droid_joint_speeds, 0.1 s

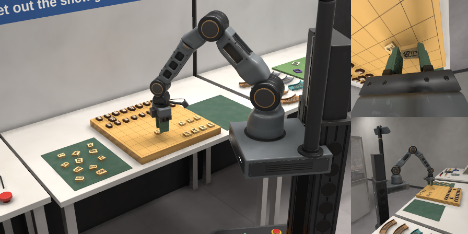R joints 26 35 111 -1 34 139, 446 -187 88, 0 -1 -100, -28 96 -1, 35. Torso joints 495. Base. Camera 518 1542 968, -7 -90 -44, -100 9 -3

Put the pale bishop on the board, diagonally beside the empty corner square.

[-0.37, 0.35, -0.60, -0.08, 0.30, -0.27, 0.70, 0.000, 0.000, 0.000, 0.00]
